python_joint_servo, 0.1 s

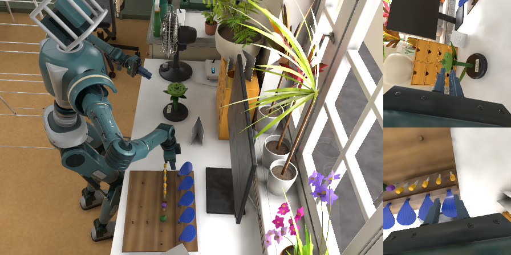R joints 65 93 -94 127 -117 62 -114, 311 -405 850, 15 -7 -99, 41 91 0, 33. L joints 26 68 -60 127 -152 2 -64, 401 109 946, 54 -80 -24, -14 20 -97, 11. Torso joints 409. Base. Camera -127 -1315 2111, 35 61 -71, 89 -44 6
right.servo_j([1.126, 1.631, -1.637, 2.218, -2.045, 1.079, -1.991])
right.gripper.move(0.033)
left.servo_j([0.446, 1.193, -1.055, 2.220, -2.646, 0.036, -1.122])
left.gripper.move(0.011)
torso.move(0.409)
base.move(0.000, 0.000, 0.000)

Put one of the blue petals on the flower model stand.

right.servo_j([1.075, 1.571, -1.671, 2.152, -2.106, 1.008, -1.965])
left.servo_j([0.444, 1.193, -1.054, 2.221, -2.646, 0.036, -1.123])
